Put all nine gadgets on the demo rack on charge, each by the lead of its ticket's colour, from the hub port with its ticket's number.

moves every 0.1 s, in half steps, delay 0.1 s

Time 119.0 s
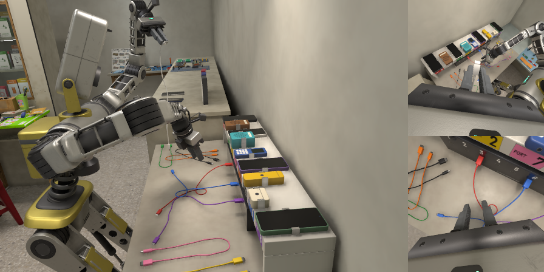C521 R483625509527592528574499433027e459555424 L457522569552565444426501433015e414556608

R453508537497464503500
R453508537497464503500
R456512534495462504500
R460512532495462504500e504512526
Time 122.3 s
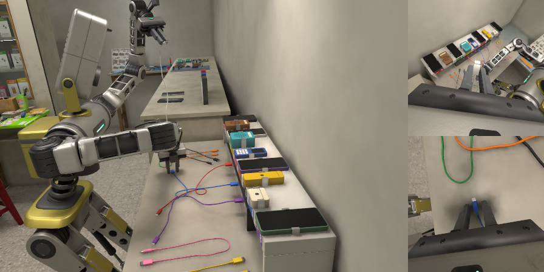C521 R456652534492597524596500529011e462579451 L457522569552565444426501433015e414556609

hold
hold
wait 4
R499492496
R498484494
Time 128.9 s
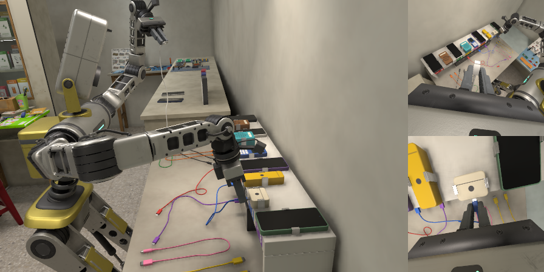C521 R518617422526597501505500400011e443562383 L457522569552565444426501433015e414556608

R504500501
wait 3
R504502499
R506502500
hold
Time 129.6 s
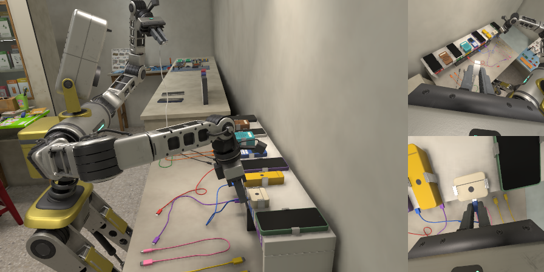C521 R519617422525597501505500400011e443562383 L457522569552565444426501433015e414556608

R506500500
hold
R508500499
R509500501
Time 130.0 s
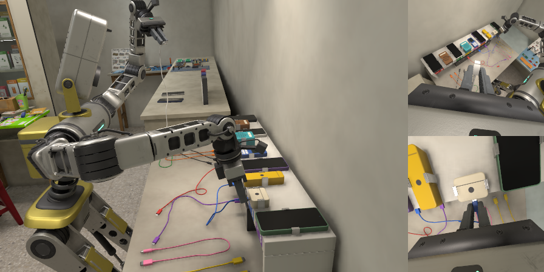C521 R519617422525597501505500400011e443562384 L457522569552565444426501433015e414556608

R511500501
hold
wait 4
R511502501
hold
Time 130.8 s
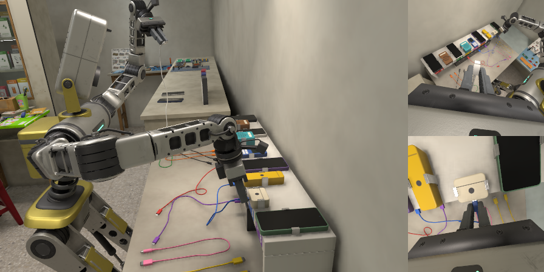C521 R519616422525597501505500400011e444562384 L457522569552565444426501433015e414556608

R511500501
R511500501
hold
R511500501
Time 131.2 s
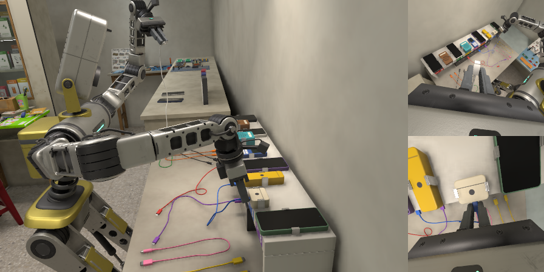C521 R520616422525597501505500400011e444562385 L457522569552565444426501433015e414556608

hold
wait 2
R506502500
R502502499
R497500499e492492494
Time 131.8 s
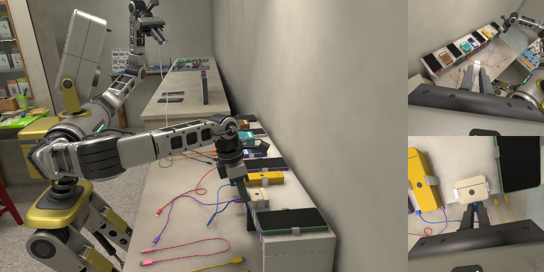C521 R520617422525597501505500400011e444562384 L457522569552565444426501433015e414556608

R496500499
hold
hold
R500500500500500500500
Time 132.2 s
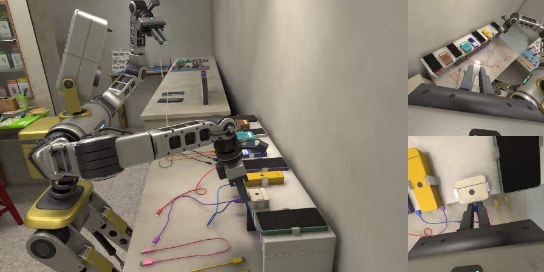C521 R520617422526596501505500400011e443561384 L457522569552565444426501433015e414556608

hold
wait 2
R497500499500500500516
hold
hold
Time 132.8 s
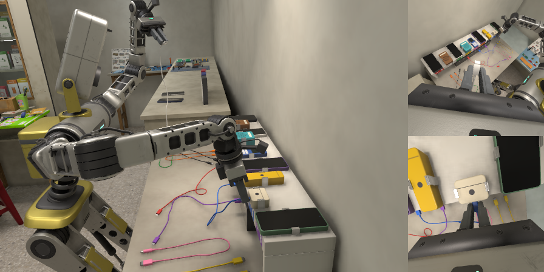C521 R519617421526596501505500400027e443562384 L457522569552565444426501433015e414556608

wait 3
L499500498
R498498501501500502500 L500500494
R498494501 L499500485500502500500e492496501
R497490499 L499500479501504502500
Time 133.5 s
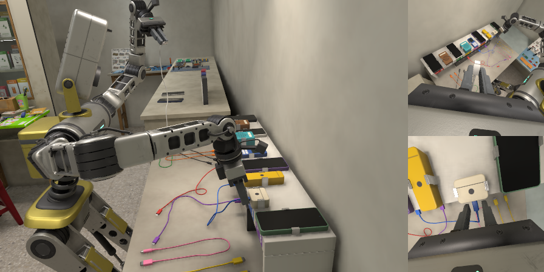C521 R519616422526597502505500400027e443561384 L457522568552565444426501433015e413556608

R497486499 L499500473501504502500
R497482499 L500500462501504502500
R496480499 L497502454503506503500
R494478500 L496502449503508503500
